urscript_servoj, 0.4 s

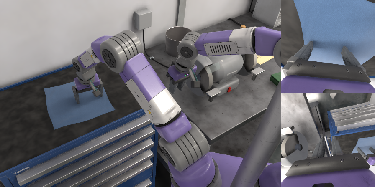R joints -48 44 13 90 -27 55 29, 328 232 1107, 14 15 -98, -70 71 0, 27. L joints 42 26 -17 92 1 36 -22, 328 606 979, 17 12 -98, -59 81 0, 94. Torso joints 280. Camera -445 188 1808, 70 17 -69, 23 -97 0
servoj([-0.8379, 0.7695, 0.2275, 1.5793, -0.4797, 0.9598, 0.5134]) # right
rq_move(183) # right
servoj([0.7394, 0.4483, -0.2889, 1.6004, 0.0109, 0.6204, -0.3785]) # left
rq_move(0) # left
set_torso([0.280])

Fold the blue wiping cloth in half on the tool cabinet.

servoj([-0.8380, 0.7707, 0.2275, 1.5778, -0.4796, 0.9604, 0.5131]) # right
servoj([0.7455, 0.4612, -0.2858, 1.6010, 0.0154, 0.6073, -0.3827]) # left
